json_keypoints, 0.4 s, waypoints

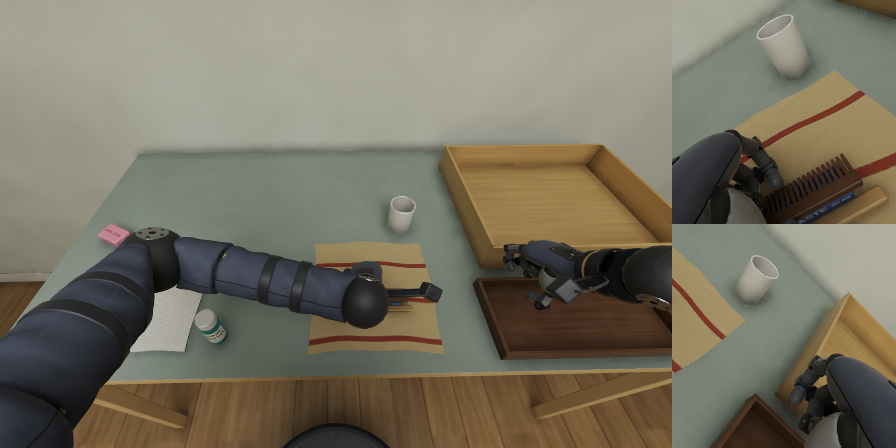R 399 -343 114, 1 0 -100, 98 19 1, 28, tips 16 17 106, 16 77 108, 6 44 74, -10 40 66, -21 39 60. L 423 -84 20, 1 -16 -99, -100 -1 0, 17, tips 17 -24 107, 18 -67 107, 6 -45 65, -10 -42 58, -21 -41 52. Base. Head 0 49. Camera 128 0 594, 66 0 -75, 0 -100 0
{"right": {"points": [398.2, -342.3, 233.8, 375.6, -347.4, 113.6, 422.8, -338.0, 114.0], "thumb": [16.2, 17.1, 106.5], "index": [16.4, 76.7, 107.6], "middle": [6.4, 43.8, 74.0], "ring": [-10.1, 40.1, 66.0], "little": [-21.2, 38.9, 59.7]}, "left": {"points": [422.4, -65.4, 138.5, 404.8, -84.7, 20.0, 441.4, -84.2, 20.1], "thumb": [17.0, -24.4, 106.9], "index": [18.0, -67.3, 107.0], "middle": [6.1, -44.7, 64.7], "ring": [-9.7, -41.9, 57.6], "little": [-21.3, -40.9, 52.5]}, "base": [0.0, 0.0, 0.000], "head": [-0.001, 0.850]}

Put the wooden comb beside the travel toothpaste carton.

{"right": {"points": [398.8, -341.9, 234.1, 376.0, -346.9, 113.9, 423.4, -337.7, 114.2], "thumb": [15.6, 16.7, 106.4], "index": [16.2, 76.3, 107.3], "middle": [6.3, 43.8, 74.1], "ring": [-10.2, 40.2, 65.6], "little": [-21.7, 39.6, 58.9]}, "left": {"points": [422.7, -65.5, 136.8, 402.6, -84.4, 18.3, 443.5, -83.9, 18.3], "thumb": [16.9, -20.8, 107.0], "index": [17.9, -70.5, 106.7], "middle": [6.1, -44.8, 64.7], "ring": [-9.8, -41.4, 58.0], "little": [-21.0, -40.5, 53.2]}, "base": [0.0, 0.0, 0.001]}
